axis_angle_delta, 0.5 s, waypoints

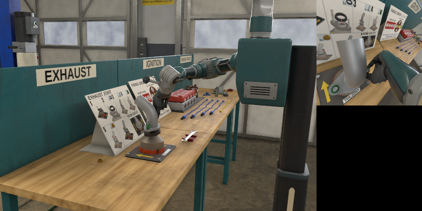R 497 -150 166, 3 10 -99, 61 -79 -6, 4, tips 16 33 124, 15 61 125, 6 44 66, -10 41 58, -22 41 53. Base. Camera -4 1110 491, 36 -91 -20, -93 -37 2

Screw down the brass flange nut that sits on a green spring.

position: 0.0 0.0 0.0; rotation: -0.03 -0.09 1.00 32.3; gripper: 0.9; thumb: 0.0 -0.4 0.0; index: 0.0 0.4 0.0; middle: 0.0 0.0 0.2; ring: 0.0 0.0 0.2; little: 0.0 0.0 0.1
base: 0.0 0.0 0.0
